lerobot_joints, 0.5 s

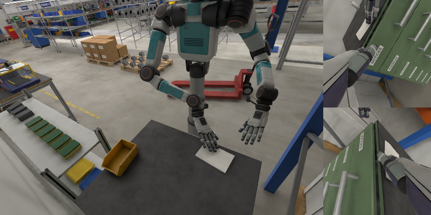R joints 38 7 -95 87 4 -52 37, 344 180 967, 22 -9 -97, 49 87 3, 27, tips 56 104 74, 26 141 91, 4 150 97, -17 141 93, -39 121 81. L joints -48 17 26 115 45 -37 -44, 185 404 972, 5 23 -97, -96 27 1, 26, tips 56 -104 74, 27 -140 92, 4 -150 97, -18 -142 93, -39 -121 80. Torso joints 713. Camera 873 361 1643, -61 -49 -62, -55 83 -12
{"right_j1.pos": 38.3, "right_j2.pos": 6.8, "right_j3.pos": -95.0, "right_j4.pos": 86.5, "right_j5.pos": 3.7, "right_j6.pos": -52.3, "right_j7.pos": 37.5, "right_grip.pos": 29, "right_thumb_x.pos": 55.7, "right_thumb_y.pos": 103.9, "right_thumb_z.pos": 74.5, "right_index_x.pos": 26.2, "right_index_y.pos": 140.9, "right_index_z.pos": 91.1, "right_middle_x.pos": 4.1, "right_middle_y.pos": 150.2, "right_middle_z.pos": 96.6, "right_ring_x.pos": -17.2, "right_ring_y.pos": 141.4, "right_ring_z.pos": 92.9, "right_little_x.pos": -39.5, "right_little_y.pos": 120.8, "right_little_z.pos": 80.6, "left_j1.pos": -48.5, "left_j2.pos": 16.7, "left_j3.pos": 25.6, "left_j4.pos": 114.6, "left_j5.pos": 45.0, "left_j6.pos": -37.0, "left_j7.pos": -43.9, "left_grip.pos": 28, "left_thumb_x.pos": 55.5, "left_thumb_y.pos": -103.7, "left_thumb_z.pos": 74.0, "left_index_x.pos": 27.0, "left_index_y.pos": -139.8, "left_index_z.pos": 92.2, "left_middle_x.pos": 4.0, "left_middle_y.pos": -149.9, "left_middle_z.pos": 97.1, "left_ring_x.pos": -17.5, "left_ring_y.pos": -141.6, "left_ring_z.pos": 92.8, "left_little_x.pos": -39.5, "left_little_y.pos": -121.0, "left_little_z.pos": 80.3, "t1.pos": 712.9}

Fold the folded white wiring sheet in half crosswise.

{"right_j1.pos": 52.4, "right_j2.pos": 8.6, "right_j3.pos": -106.2, "right_j4.pos": 81.8, "right_j5.pos": 27.9, "right_j6.pos": -32.1, "right_j7.pos": 16.6, "right_grip.pos": 23, "right_thumb_x.pos": 55.7, "right_thumb_y.pos": 104.2, "right_thumb_z.pos": 74.5, "right_index_x.pos": 29.2, "right_index_y.pos": 135.9, "right_index_z.pos": 96.5, "right_middle_x.pos": 5.0, "right_middle_y.pos": 146.2, "right_middle_z.pos": 100.5, "right_ring_x.pos": -17.7, "right_ring_y.pos": 140.8, "right_ring_z.pos": 92.7, "right_little_x.pos": -39.2, "right_little_y.pos": 120.2, "right_little_z.pos": 80.9, "left_j1.pos": -48.4, "left_j2.pos": 16.8, "left_j3.pos": 25.7, "left_j4.pos": 114.6, "left_j5.pos": 45.0, "left_j6.pos": -37.1, "left_j7.pos": -43.8, "left_grip.pos": 28, "left_thumb_x.pos": 55.6, "left_thumb_y.pos": -103.7, "left_thumb_z.pos": 74.1, "left_index_x.pos": 27.1, "left_index_y.pos": -139.1, "left_index_z.pos": 92.8, "left_middle_x.pos": 4.0, "left_middle_y.pos": -150.7, "left_middle_z.pos": 96.3, "left_ring_x.pos": -17.5, "left_ring_y.pos": -141.2, "left_ring_z.pos": 92.4, "left_little_x.pos": -39.5, "left_little_y.pos": -121.2, "left_little_z.pos": 80.4, "t1.pos": 712.4}
